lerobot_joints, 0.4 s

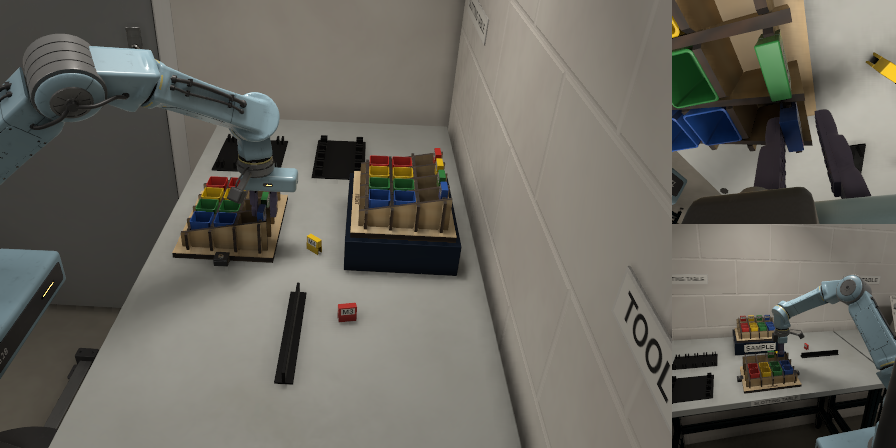R joints -2 45 34 84 -46 70 -66, 599 224 90, 0 0 -100, 100 -1 0, 24. Torso joints 490. Base. Camera 782 -785 731, -2 83 -55, 100 4 2
{"j1.pos": -2.5, "j2.pos": 45.0, "j3.pos": 34.2, "j4.pos": 83.6, "j5.pos": -46.5, "j6.pos": 70.1, "j7.pos": -66.0, "grip.pos": 34, "t1.pos": 490.2, "forward.pos": 0.0, "left.pos": 0.0, "turn_left.pos": 0.0}

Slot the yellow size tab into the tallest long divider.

{"j1.pos": -2.1, "j2.pos": 43.7, "j3.pos": 34.9, "j4.pos": 80.9, "j5.pos": -46.9, "j6.pos": 74.8, "j7.pos": -72.0, "grip.pos": 34, "t1.pos": 490.2, "forward.pos": 0.0, "left.pos": 0.1, "turn_left.pos": 0.0}
